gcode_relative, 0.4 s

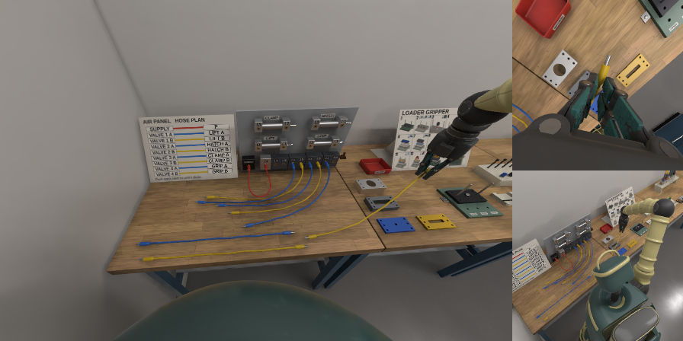R 631 -549 197, 5 -7 -100, -80 -60 1, 12. Head 6 43. Camera 134 8 610, 73 7 -68, 10 -100 0

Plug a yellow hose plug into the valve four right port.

G91 G1 X48.2 Y48.2 Z-17.6 A-0.5 B-0.1 C15.4 S0.0
